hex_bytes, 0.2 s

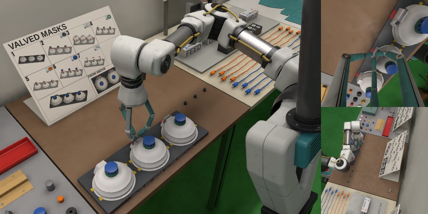R -75 662 609, 0 100 0, 70 0 -71, 10, tips 0 -12 199, 10 4 199, -10 5 199. Base. Camera 719, 0 67 74, 100 0 0

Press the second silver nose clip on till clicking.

7F681478C800800800ECA80080080080C815807800800800800800800
